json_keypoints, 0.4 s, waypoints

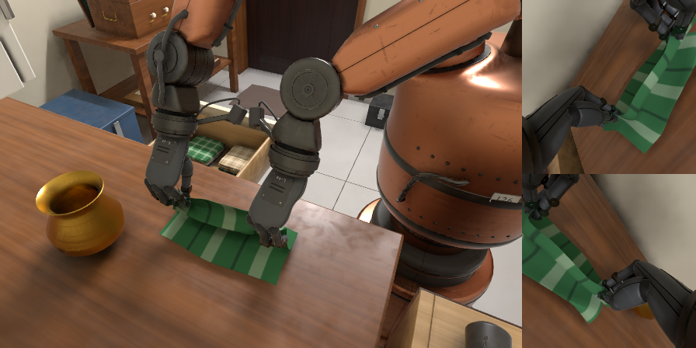R 484 -429 921, -16 0 -99, 99 5 -16, 0, tips 13 32 103, 18 41 105, 3 37 105, -11 38 102. L 480 -274 921, -18 1 -98, -98 10 18, 0, tips 10 -40 104, 19 -43 106, 3 -42 107, -10 -38 102. Camera 763 -144 1319, -66 -34 -67, -45 89 -1
{"right": {"points": [503.4, -429.0, 1039.0, 474.2, -429.7, 922.2, 493.9, -428.7, 919.0], "thumb": [12.7, 32.5, 102.9], "index": [18.4, 40.7, 105.1], "middle": [3.2, 37.4, 105.1], "ring": [-10.8, 38.4, 102.2]}, "left": {"points": [501.4, -276.1, 1039.3, 470.1, -273.4, 923.0, 489.6, -275.5, 919.4], "thumb": [10.0, -40.1, 104.2], "index": [19.0, -42.5, 105.7], "middle": [3.1, -42.3, 107.0], "ring": [-10.2, -38.2, 102.0]}}

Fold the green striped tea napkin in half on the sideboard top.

{"right": {"points": [447.3, -429.7, 1080.3, 429.3, -430.0, 961.2, 449.3, -428.9, 959.9], "thumb": [17.7, 65.9, 82.5], "index": [14.4, 17.3, 91.2], "middle": [5.1, 26.4, 97.9], "ring": [-10.7, 39.0, 102.1]}, "left": {"points": [445.4, -275.5, 1080.8, 425.2, -273.6, 962.1, 445.0, -275.7, 960.4], "thumb": [19.2, -79.4, 78.3], "index": [13.8, -17.8, 91.8], "middle": [4.4, -27.6, 98.2], "ring": [-10.2, -38.9, 102.1]}}
